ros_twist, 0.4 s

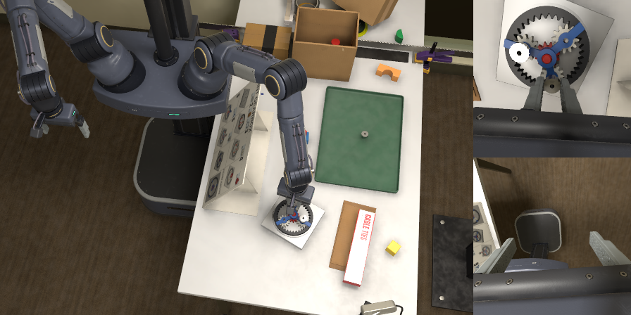R 409 -176 439, 0 0 -100, 0 -100 0, 110. L 403 491 70, -1 0 -100, -23 -97 0, 23. Base. Camera 1100 454 1792, -44 -9 -90, -13 99 -4

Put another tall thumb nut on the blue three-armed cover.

right_twist: {linear: {x: 0.000, y: 0.000, z: 0.000}, angular: {x: 0.00, y: 0.00, z: 0.00}}
right_gripper: {position: 0.110}
left_twist: {linear: {x: 0.001, y: 0.000, z: -0.001}, angular: {x: -0.03, y: 0.01, z: -2.06}}
left_gripper: {position: 0.000}
cmd_vel: {linear: {x: 0.000, y: 0.000}, angular: {z: 0.000}}
